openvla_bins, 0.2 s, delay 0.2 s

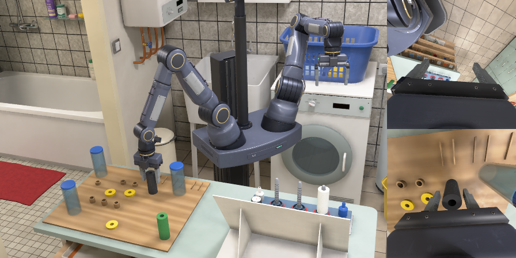R -179 209 1878, 8 88 47, 92 11 -37, 56. L 596 -200 1928, 5 96 28, 99 -1 -14, 110. Base. Camera 1125, -8 -88 -47

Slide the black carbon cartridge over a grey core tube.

128 128 128 128 128 128 70 128 128 128 128 128 128 255 128 128 128
